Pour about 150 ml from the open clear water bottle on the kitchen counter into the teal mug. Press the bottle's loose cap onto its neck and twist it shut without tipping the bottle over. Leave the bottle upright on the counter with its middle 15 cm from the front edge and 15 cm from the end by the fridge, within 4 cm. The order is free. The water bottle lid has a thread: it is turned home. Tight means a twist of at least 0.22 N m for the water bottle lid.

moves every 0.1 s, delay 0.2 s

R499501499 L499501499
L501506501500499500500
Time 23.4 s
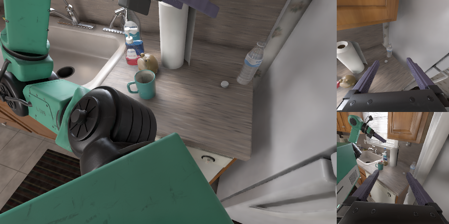C556 R566543247465519592594501535080e563596167 L513534334574549545560482422080e428565309

L504507504501497500500
L510510509501494500500
L516513515501492501500
L522517522502488501500
L527520527502485501500
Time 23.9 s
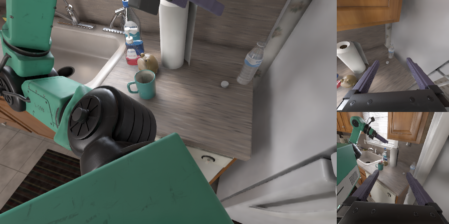C556 R566543247465519592594501535080e564596167 L516536337571549550565483426080e428563309

L531521530503483501500e520473531
L533522532503482500500
L533522532503481500500
L532522531503481501500
L531523530503483501500
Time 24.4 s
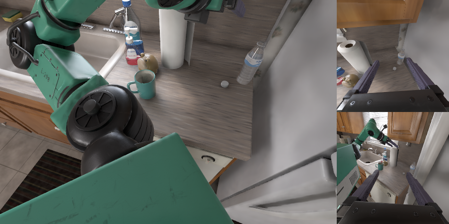C556 R566543247466519592594501535080e563596167 L534546355549549573586487451080e441548326

L530526528504486501500
L528526524504491501500
L526530520504498500500
L524536516504507500500
L522541511503515501500
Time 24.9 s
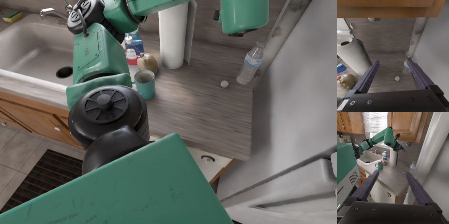C556 R566544247466519592594501535080e562596167 L549558369532546583595491469080e460547337

L521544509503519501500
L520546508503521501500
L520547506503522501500
L519545505503522501500
L517540504502520501500
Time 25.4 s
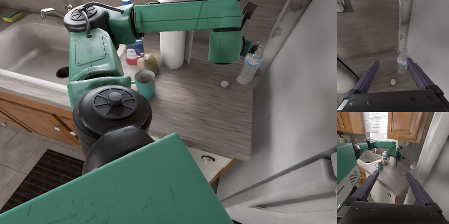C556 R566544247465519592594501535080e563596167 L563584376557542571579497439080e457550336

L513534504502517501500
L509525502501513500500
L505516500501508500500
L502509499501504500500
L501503499
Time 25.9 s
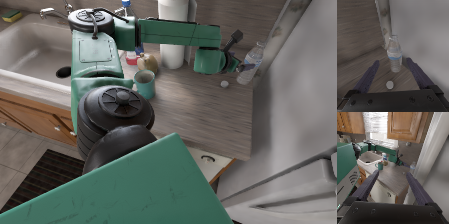C556 R566544247465519592594501535080e562596166 L570600378573541554560500420080e458552336

hold
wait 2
L499501499
L500501500
L503504501
L507507503
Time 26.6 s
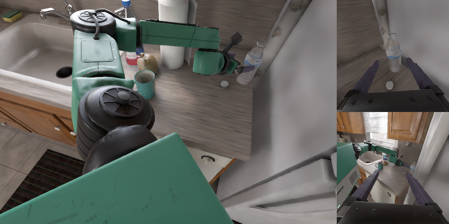C556 R566544247465519592594501535080e562596167 L571601378574541554559500419080e459552336

L513513507
L518517511
L521519513e526508506
L522519514
L521515514
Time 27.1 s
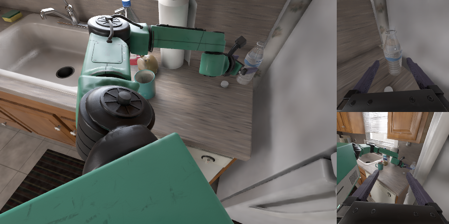C556 R566544247465519592594501535080e562596167 L579608383574541553558500419080e468556339

L518514512
L515511510500500500500
L512509509
L509506506
L505504503
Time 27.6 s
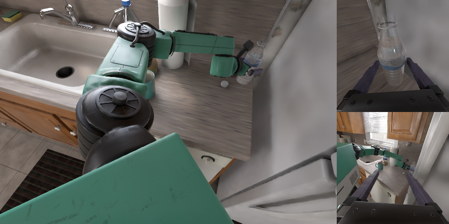C556 R566543247465519592594501535080e562596167 L589615390574541553558500419080e481561339

L501502501
hold
L499500499500500500460
L499501499500500500460
L500501498500500500460
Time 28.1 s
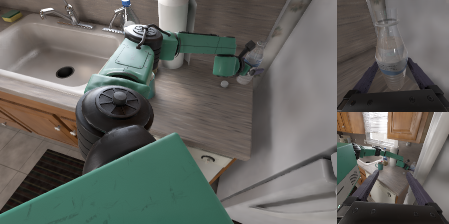C556 R566543247465519592594501535080e562596167 L590615392574541553558500419080e483561339

hold
L499500499
hold
hold
L499501499500500500460
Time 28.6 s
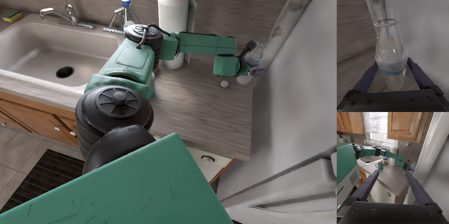C556 R566543247465519592594501535080e562596167 L591615391574541553558500419061e483561339

L499501499500500500490
L499501499500500500490
L499501499500500500490
hold
hold
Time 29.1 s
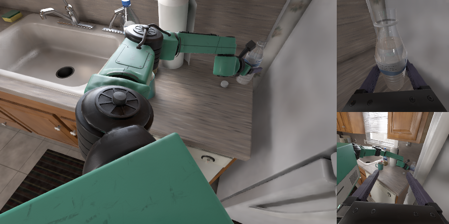C556 R566543247465519592594501535080e562596167 L591615391574541553558500419061e483561339

hold
hold
hold
hold
L498501499
